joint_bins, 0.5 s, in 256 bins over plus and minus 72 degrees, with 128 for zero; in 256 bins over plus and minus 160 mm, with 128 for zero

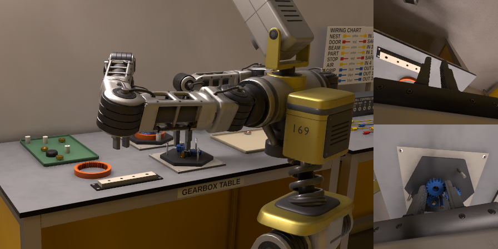R joints 86 21 -90 93 -94 90 -20, 445 -44 918, 1 -1 -100, 100 3 1, 38. L joints 114 82 -98 126 102 -100 42, 320 330 1021, 0 0 -100, 4 100 0, 20. Torso joints 398. Base. Camera -666 1165 1409, 65 -72 -25, -73 -68 4

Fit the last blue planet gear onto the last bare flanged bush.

127 128 128 129 127 127 129 0 128 128 128 128 128 128 128 46 128 128 128 128
